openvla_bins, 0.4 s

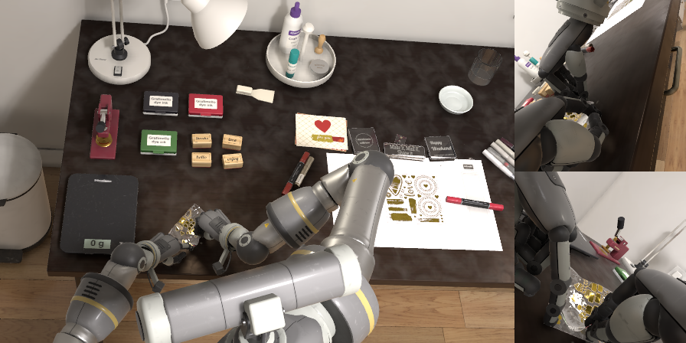R -139 146 1810, -36 28 89, -59 -81 2, 0, tips 11 35 106, 18 42 105, 3 41 106, -11 38 103, -23 40 92. L -202 212 1776, -2 46 89, -66 66 -36, 0, tips 27 -66 79, 24 -93 102, 4 -34 54, -8 -32 50, -18 -32 46. Camera 2360, 12 -56 -82

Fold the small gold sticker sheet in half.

126 127 128 122 113 82 0 128 116 130 128 139 130 127 138 129 128 136 128 128 134 128 128 128 128 128 128 128 0 128 128 128 128 129 128 128 128 128 128 128 128 128 128 128
